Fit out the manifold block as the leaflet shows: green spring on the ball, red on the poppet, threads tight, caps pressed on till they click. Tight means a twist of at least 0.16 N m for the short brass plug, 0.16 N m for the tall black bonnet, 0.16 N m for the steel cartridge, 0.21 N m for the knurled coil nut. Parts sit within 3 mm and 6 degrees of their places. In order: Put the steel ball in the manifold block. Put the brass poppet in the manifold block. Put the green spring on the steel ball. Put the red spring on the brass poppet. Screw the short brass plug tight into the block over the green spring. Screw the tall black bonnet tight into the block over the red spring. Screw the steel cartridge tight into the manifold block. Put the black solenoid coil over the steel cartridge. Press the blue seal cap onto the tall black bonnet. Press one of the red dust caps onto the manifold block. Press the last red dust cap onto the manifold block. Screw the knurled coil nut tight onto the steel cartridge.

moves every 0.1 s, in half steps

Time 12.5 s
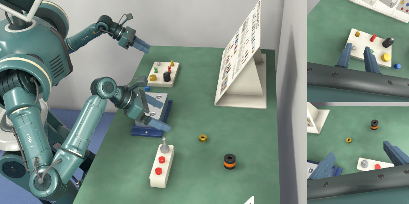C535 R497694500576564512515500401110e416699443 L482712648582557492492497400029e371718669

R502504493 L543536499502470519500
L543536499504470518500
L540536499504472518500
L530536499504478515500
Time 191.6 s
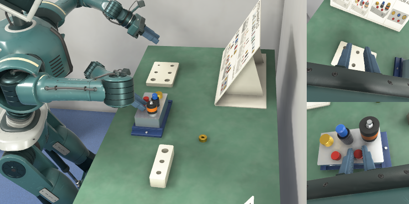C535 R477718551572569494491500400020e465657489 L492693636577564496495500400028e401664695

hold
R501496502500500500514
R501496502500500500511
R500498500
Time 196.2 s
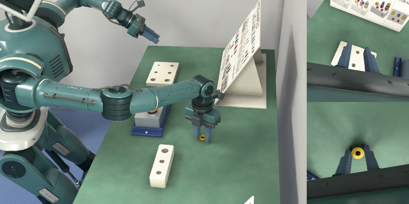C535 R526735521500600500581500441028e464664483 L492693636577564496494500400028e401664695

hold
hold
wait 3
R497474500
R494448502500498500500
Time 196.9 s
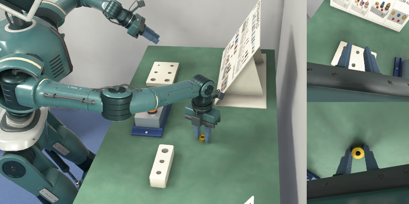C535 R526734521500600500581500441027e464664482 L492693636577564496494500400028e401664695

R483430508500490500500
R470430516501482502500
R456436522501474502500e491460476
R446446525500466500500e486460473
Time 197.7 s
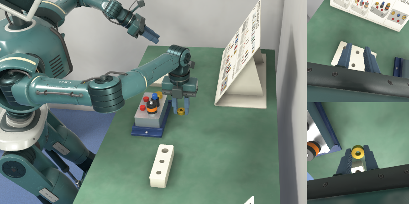C535 R508710531501600500597499477027e459649473 L492693636577564496494500400028e401663695

R443468528500464503500
R444466529500464503500
R442464530500464500500
R443468528500466500500
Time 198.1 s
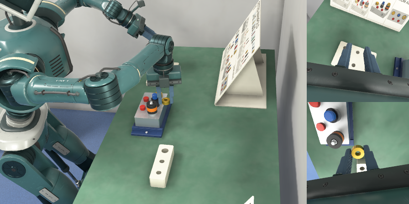C535 R495703537500600500600500504027e458645471 L492693636577564496494500400028e401663695

R443476528500466500500
R446490525500466500500
R464512519501478502500
R485530510501490502500
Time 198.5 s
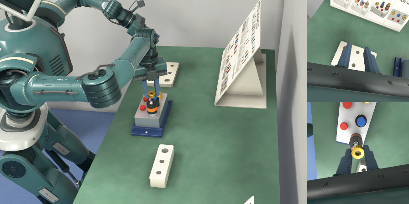C535 R485701542501600501596499526027e458644472 L491693636577564496495500400028e401663695

R494528502
hold
hold
hold
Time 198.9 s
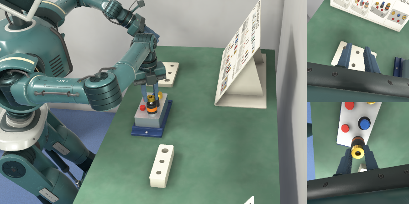C535 R484704543500600501596500528027e458646472 L491693636577564496494500400028e401663695

R503502500
R502506499
R500512500
R500514500
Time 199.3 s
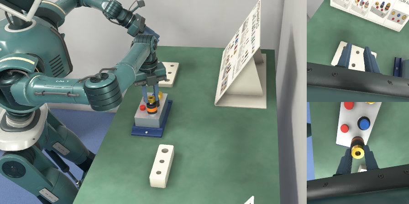C535 R484706543500600501596500528027e458647472 L492693636577564496494500400028e401663695

hold
hold
hold
hold
R500502500500516500500
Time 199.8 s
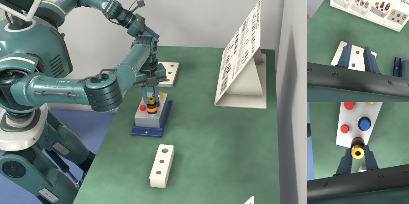C535 R484706543500600501596500527027e458647472 L491693636577564496494500400028e401663695

R500502500500538500500
R500502500500570500500
R500502500500598500500
R500502500500608500500e498490501
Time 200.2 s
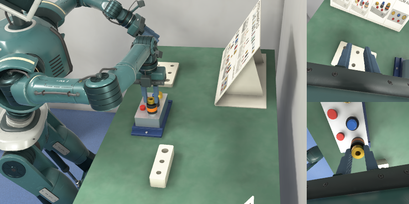C535 R484706543500600500595500470027e458647472 L491693636577564496494500400028e401663695

R500502500501612502500
R500502500501612502500
R500502500500612500500e498484504
R500502500500612500500
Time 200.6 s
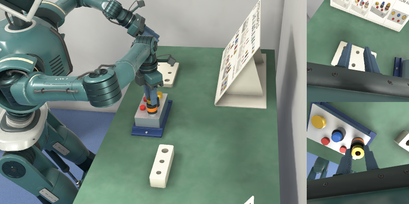C535 R484706543500600500542500409027e458644472 L491693636577564496495500400028e401664695

R500502500500612500500
R500502500501612502500
R500502500501614502500
R500502500500612500500e498486504
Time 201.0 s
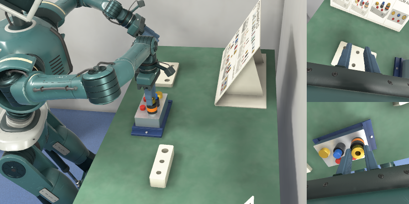C535 R484706543500600500460500408027e458642473 L491693636577564496495500400028e401664695

R500502500500612500500
R500502500500612500500
R500502500500612500500
R500502500500612500500e497482505
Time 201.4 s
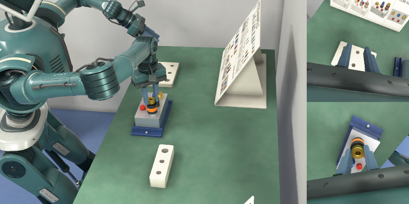C535 R484707543500600500406500467027e457639473 L491693636577564496494500400028e401664695

R500502500500606500500
R500502500500568500500
hold
hold
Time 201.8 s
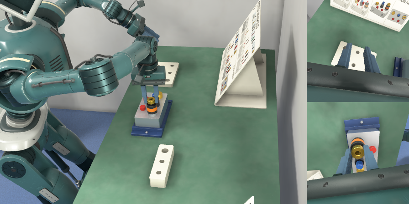C535 R484707543500600500400500507027e457637474 L491693636577564496494500400028e401664695

hold
R500502500500488500515
R500500500500470500507
R500498500500434500500
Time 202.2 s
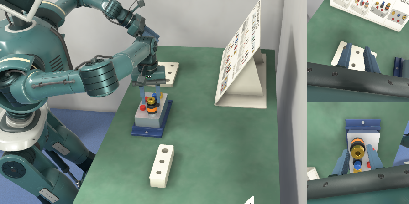C535 R484707543500600500400500491035e457637474 L492693636577564496494500400028e401664695

R501498502500404500500
R501500502500390500500
R502500499500388500500
R502500499500388500500e501508494
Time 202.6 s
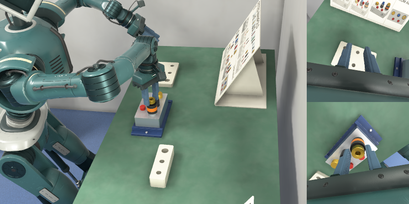C535 R484707543500600500438500422034e458641473 L492693636577564496494500400028e401664695

R500500500500388500500
R498500501500388500500
R500500500500388500500
R500500500502388499500
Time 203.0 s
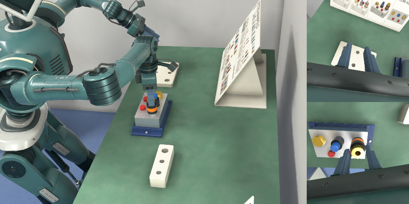C535 R484706543500600500516500401034e458643473 L492693636577564496494500400028e401664695

R500500500500388500500
R500500500500388500500e500502500
R501500502500388500500
R500500500500388500500
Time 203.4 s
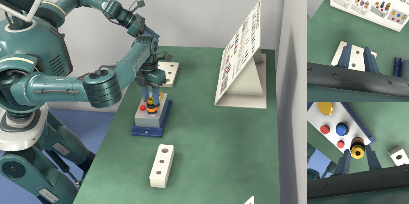C535 R484706543500600500584500446034e458645472 L491693636577564496495500400028e401664695

R500500500500388500500
R500500500500388500500
R500500500500388500500
R500500500500388500500
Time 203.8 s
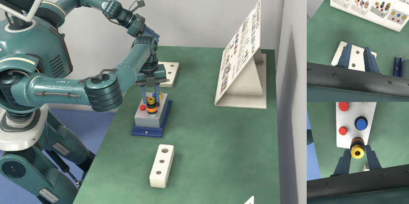C535 R484706543500600500597500526034e459648472 L492693636577564496494500400028e401664695

R500500500500388500500e501504502
R500500500500388500500
R500500500500386500500
R500500500500388500500
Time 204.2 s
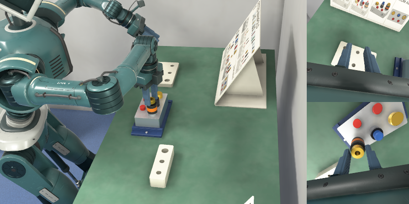C535 R484706543500600500545500589034e459649472 L492693636577564496494500400028e401664695

R500500500500388500500
R500500500500388500500e500502500
R500500500499386498500
R500500500499388498500
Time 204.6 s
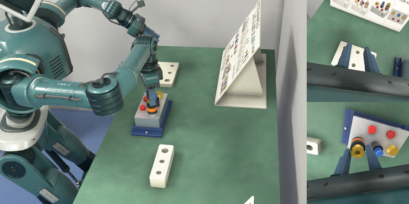C535 R484706543500600500464500593034e459650472 L491693636577564496495500400028e401664695

R500500500500392500500
R500500500500410500500
R500500500500434500481
R500500500500468500500
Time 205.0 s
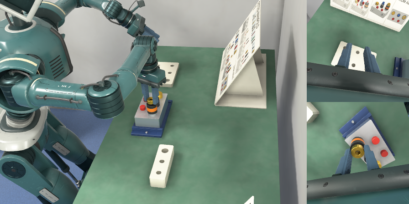C535 R484706543500600501418500558028e459652471 L492693636577564496494500400028e401664695

R500500500500502500500
R500500500500548500500e501492504
R500500500500588500500
R500500500500606500500
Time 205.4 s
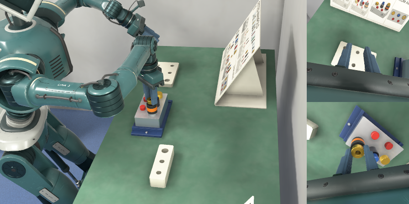C535 R484706543500600500450500587027e459651472 L492693636577564496494500400028e401664695

R500500500500610500500e500488503
R500500500501610502500
R500500500501610502500
R500500500500610500500
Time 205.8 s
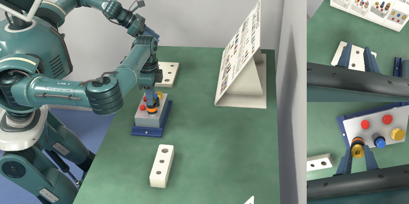C535 R484706543500600500529500596027e459650472 L492693636577564496494500400028e401664695

R500500500500610500500
R500500500502610499500
R500500500502610499500e498488501
R501500502500610500500
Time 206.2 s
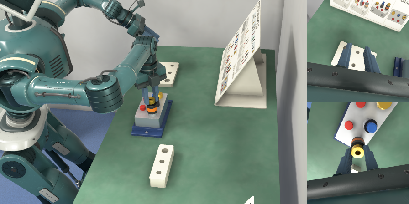C535 R484707543500600500590500544027e459648472 L492693636577564496494500400028e401664695

R501500502500610500500
R501500502502610499500
R501500502502612499500e497488500
R501500502502610499500
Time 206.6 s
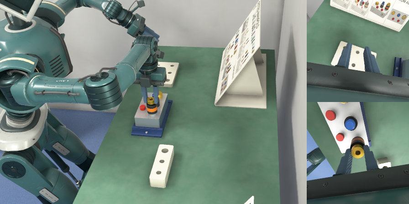C535 R484707543500600500593500464027e458646472 L491693636577564496495500400028e401664695

R501500502502610499500
R501502502502610499500
R501502502500610500500
R501502502500610500500e497486500
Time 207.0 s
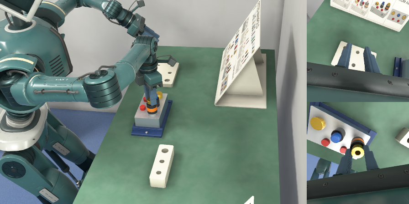C535 R484707543500600500538500407027e458645472 L491693636577564496495500400028e401664695

R501502502500610500500
R503502500500610500500
R503502500500610500500
R503502500500610500500
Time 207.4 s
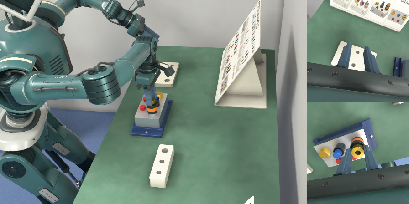C535 R484707543500600500458500409027e458642473 L491693636577564496495500400028e401664695

R502502499500610500500e497482502
R502502499500610500500
R502502499500610500500
R502502499500610500500
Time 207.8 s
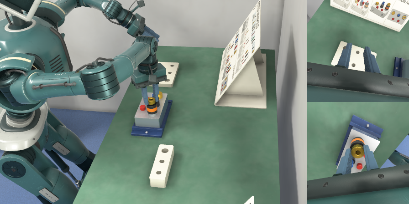C535 R484707543500600501405500468027e457639473 L491693636577564496494500400028e401663695

R502502499500604500500
R502502499500566500500
hold
hold
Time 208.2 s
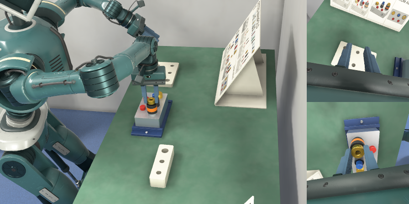C535 R484707543500600501400500507027e457638474 L491693636577564496494500400028e401663695

hold
R502500499500488500514
R502500499500470500507
R500500500499438498500
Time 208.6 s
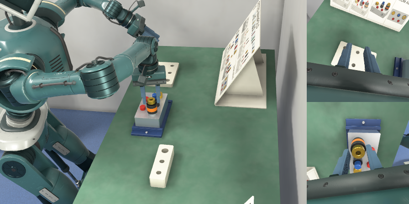C535 R484707543500600500400500491041e457638474 L492693636577564496494500400028e401663695

R498498501499406498500e500506497
R498498501500390500500
R500500500500388500500
R501502502500388500500
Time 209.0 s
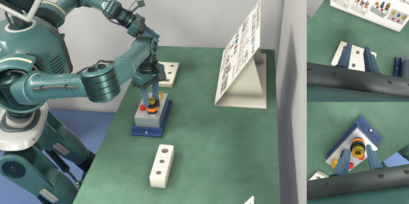C535 R484707543500600500438500422034e458641473 L492693636577564496494500400028e401664695

R501500502500388500500
R500500500500388500500e500506497
R500500500500388500500
R500500500500388500500
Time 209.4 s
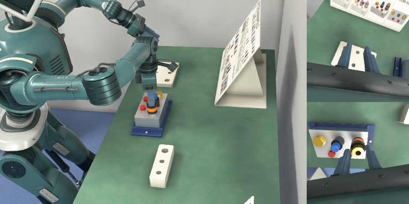C535 R484707543500600500516500401034e458643473 L491693636577564496494500400028e401664695

R500500500500388500500
R500500500500388500500
R500500500500388500500
R500500500500388500500e500506497
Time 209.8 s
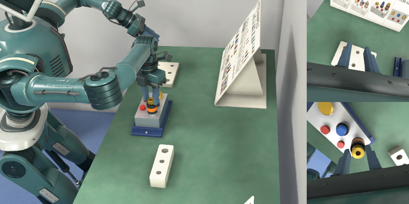C535 R484707543500600500584500446034e458646472 L492693636577564496494500400028e401664695

R500500500500388500500
R500500500500388500500
R500500500500388500500
R500500500500388500500e500502500
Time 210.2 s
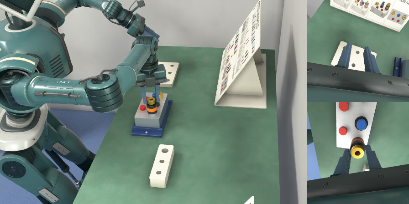C535 R484707543500600500597500526034e459648472 L492693636577564496494500400028e401664695

R500500500500388500500
R500500500500386500500
R500500500500386500500
R500500500500388500500
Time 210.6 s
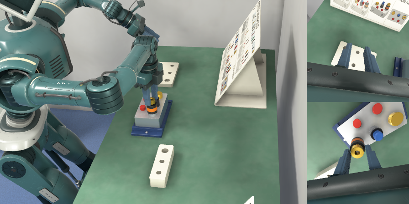C535 R484706543500600500545500589034e459649472 L492693636577564496494500400028e401664695

R500500500500388500500
R500500500500388500500e500502500
R500500500499388498500
R500500500499388498500
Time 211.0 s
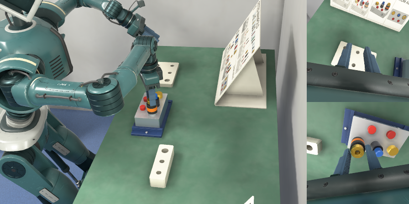C535 R484707543500600500465500594034e459650472 L492693636577564496495500400028e401664695

R500500500500392500500
R500500500500410500500
R500500500500434500481
hold
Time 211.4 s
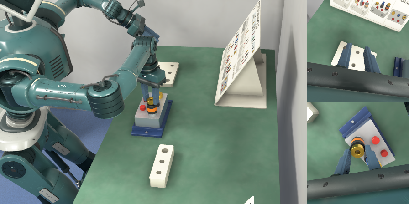C535 R484707543500600501418500558028e459652471 L492693636577564496494500400028e401664695

R500500500500502500500
R500500500500548500500
R500500500500588500500e500486503
R500500500500606500500
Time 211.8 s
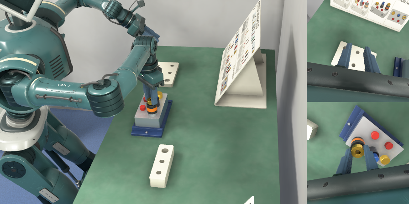C535 R484707543500600500450500587027e459651472 L492693636577564496494500400028e401664695

R500500500500610500500
R500500500501610502500
R498500501501610502500
R498500501500610500500
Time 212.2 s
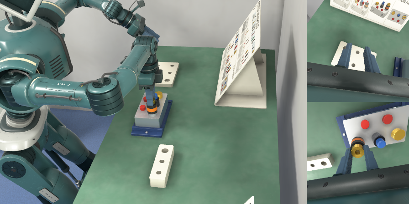C535 R484707543500600500529500596027e459650472 L492693636577564496494500400028e401664695

R500500503500610500500e500488503
R500500503502610499500
R500500503502610499500
R500500503503610500500
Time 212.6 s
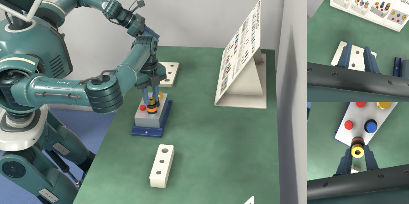C535 R484707542500600499590500544027e459648472 L492693636577564496494500400028e401664695

R500500503503610500500
R500500503502610499500e498488501
R501500504502612499500
R502500503502610499500
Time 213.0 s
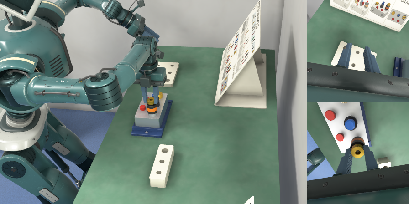C535 R484707542500600500593500464027e458647472 L491693636577564496494500400028e401664695

R502500503502608499500
R502502503502610499500e497486500
R502502503502610499500
R502502503500610500500
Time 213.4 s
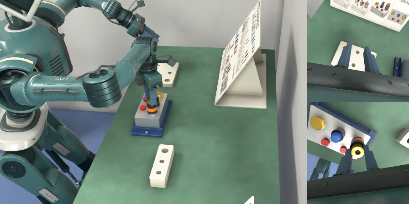C535 R484707543500600500538500408027e458644472 L491693636577564496495500400028e401664695

R502502503500612500500
R504502502502612499500
R503502500502610499500e497486502
R503502500500610500500
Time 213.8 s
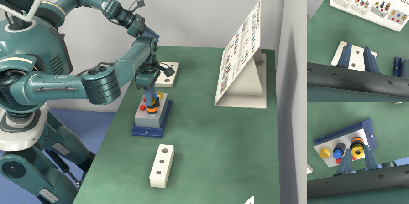C535 R484707543500600500458500409027e458642473 L491693636577564496495500400028e401664695

R503502500500610500500
R503502500500610500500
R503502500500610500500
R502502499500610500500
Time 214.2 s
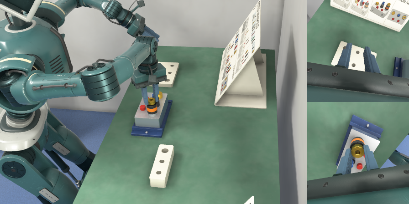C535 R484707543500600501405500468027e457640473 L491693636577564496495500400028e401664695

R502502499500602500500e497482505
R502502499500566500500
hold
hold
